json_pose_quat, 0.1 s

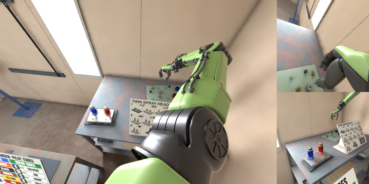R 333 -698 1106, 0 0 -100, 99 -10 0, 31, tips 15 24 124, 24 69 125, 6 70 125, -10 40 66. Base. Head -52 50. Camera 97 -61 1691, 40 -51 -77, -79 -61 0
{"arm": {"position": [0.333, -0.698, 1.106], "rotation": [0.002, 0.743, 0.670, 0.000], "gripper": 0.031, "thumb": [0.015, 0.024, 0.124], "index": [0.024, 0.069, 0.125], "middle": [0.006, 0.070, 0.125], "ring": [-0.010, 0.040, 0.066]}, "base": [0.000, 0.000, 0.000], "head": [-0.909, 0.873]}

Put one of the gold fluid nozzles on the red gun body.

{"arm": {"position": [0.333, -0.699, 1.093], "rotation": [0.001, 0.743, 0.670, 0.001], "thumb": [0.015, 0.025, 0.124], "index": [0.024, 0.070, 0.125]}}
